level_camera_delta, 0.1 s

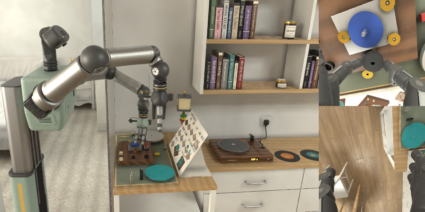R 9 502 1278, 0 100 0, -3 0 100, 126, tips 0 -75 145, 23 74 147, 0 74 147, -23 74 147. L -90 841 1844, 0 100 -4, 25 4 97, 34, tips 0 28 145, 23 -90 140, 0 -24 147, -23 -87 141. Base. Camera 954, 1 32 95, 100 -2 0

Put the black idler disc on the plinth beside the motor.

R500500500500500500500 L499508500500500500485t500496498i500496497m500506498r500500500 B500500500
